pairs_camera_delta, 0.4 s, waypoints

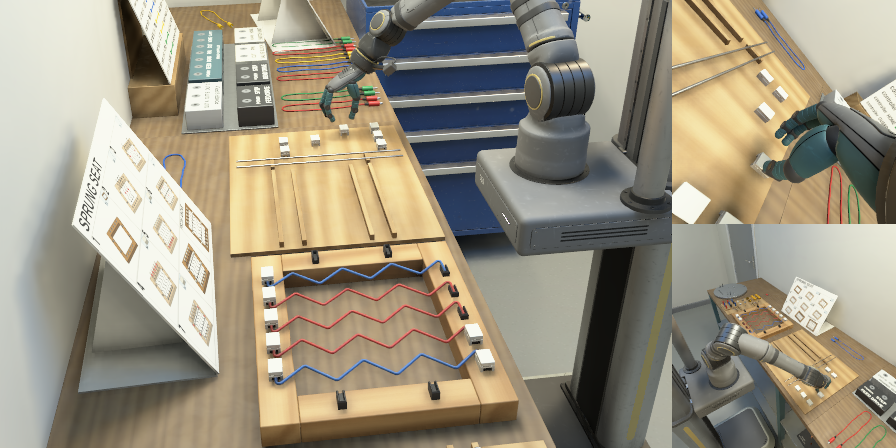R 13 -242 1757, 3 86 51, -99 9 -10, 31, tips 12 18 104, 20 61 105, 5 61 105. Base. Camera 743, -2 -86 -51

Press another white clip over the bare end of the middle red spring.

position x=+4 y=+3 z=+17 rotation rx=+0.2 ry=+0.1 rz=+0.1 grip=-1 thumb thumb_x=-1 thumb_y=+0 thumb_z=-1 index index_x=+0 index_y=+0 index_z=+0 middle middle_x=+0 middle_y=+0 middle_z=+0
